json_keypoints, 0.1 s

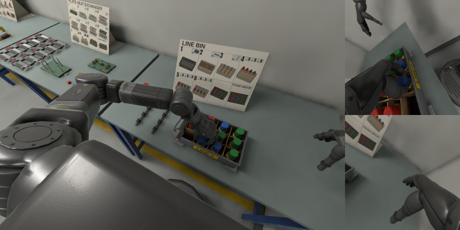R 425 -332 1025, 0 0 -100, 100 1 0, 96, tips 15 -12 123, 21 106 124, 4 106 125, -13 107 122, -28 104 102. L 325 34 932, 1 -1 -100, -17 99 -1, 23, tips 14 -28 124, 24 -65 125, 6 -68 124, -10 -43 56, -22 -42 51. Base. Head 28 56. Camera 54 32 1475, 49 26 -83, 47 -88 0
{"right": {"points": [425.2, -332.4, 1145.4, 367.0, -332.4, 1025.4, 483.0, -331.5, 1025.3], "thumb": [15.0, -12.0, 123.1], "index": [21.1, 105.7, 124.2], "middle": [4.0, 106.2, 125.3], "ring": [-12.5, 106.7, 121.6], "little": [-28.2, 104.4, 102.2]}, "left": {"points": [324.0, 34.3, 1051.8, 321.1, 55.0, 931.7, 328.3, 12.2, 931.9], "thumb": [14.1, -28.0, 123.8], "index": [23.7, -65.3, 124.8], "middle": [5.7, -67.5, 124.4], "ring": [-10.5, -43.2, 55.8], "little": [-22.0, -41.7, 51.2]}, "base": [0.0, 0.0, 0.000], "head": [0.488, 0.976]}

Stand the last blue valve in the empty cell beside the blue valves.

{"right": {"points": [425.2, -332.3, 1145.3, 367.1, -332.4, 1025.3, 483.1, -331.5, 1025.2]}, "left": {"points": [323.6, 33.9, 1051.3, 321.9, 47.2, 931.2, 326.6, 19.3, 931.4], "thumb": [15.2, -41.1, 120.8], "index": [22.6, -59.5, 124.0], "middle": [5.7, -60.6, 122.3], "ring": [-10.7, -43.5, 55.5], "little": [-21.3, -40.9, 51.5]}, "base": [0.1, 0.0, 0.000]}
